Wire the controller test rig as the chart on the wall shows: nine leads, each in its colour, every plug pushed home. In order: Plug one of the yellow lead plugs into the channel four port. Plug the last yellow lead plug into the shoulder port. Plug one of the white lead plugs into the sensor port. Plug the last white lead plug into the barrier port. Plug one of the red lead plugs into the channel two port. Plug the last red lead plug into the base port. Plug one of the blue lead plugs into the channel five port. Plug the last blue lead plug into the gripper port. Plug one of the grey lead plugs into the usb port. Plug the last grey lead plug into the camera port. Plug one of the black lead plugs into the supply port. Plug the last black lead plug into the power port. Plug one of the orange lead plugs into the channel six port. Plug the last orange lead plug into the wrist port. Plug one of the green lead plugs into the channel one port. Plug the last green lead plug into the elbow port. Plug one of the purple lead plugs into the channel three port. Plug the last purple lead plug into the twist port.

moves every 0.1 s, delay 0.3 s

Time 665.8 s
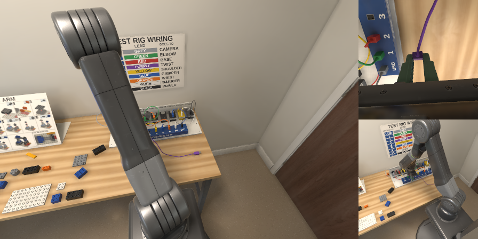C544 R446665382514599500521497402016e452532333 E488544

R513517536506500477500
R508520526504500487500
R503518514502500495500
R502510505
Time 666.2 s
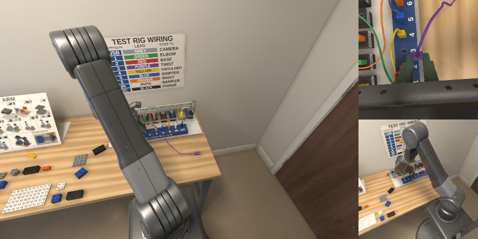C544 R454666396552585510519499402016e444541341 E488544

hold
hold
hold
hold
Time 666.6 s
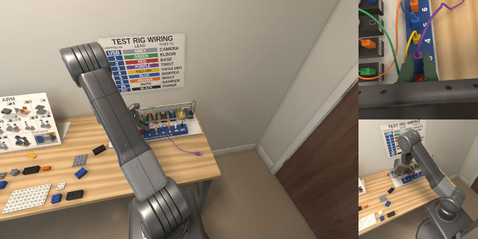C544 R455673403562578512519500402016e439551349 E488544

R501504499
R502507499
R502508499
R501507499
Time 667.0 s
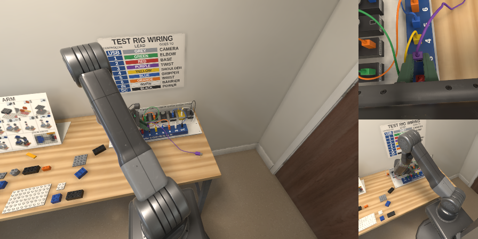C544 R455673404562578512519500402016e439552349 E488544

R501507499
R501507500
hold
R501502499
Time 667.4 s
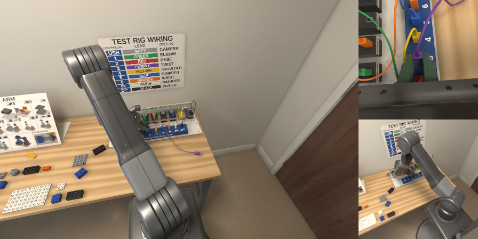C544 R456676403562578512519500402016e438554351 E488544

R501502499
hold
hold
R501505500
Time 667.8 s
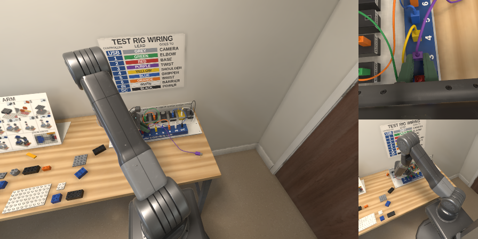C544 R456678404562578512519500402016e438555351 E488544

R502508500
R503511500500499502500
R504511500499499503500
R503510500499500503500
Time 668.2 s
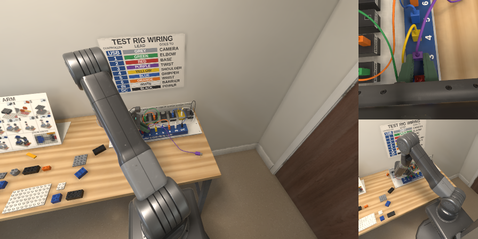C544 R456679404562577512519500402016e437556352 E488544

hold
R502502500500500500500
R501499500500500499500
R501498500
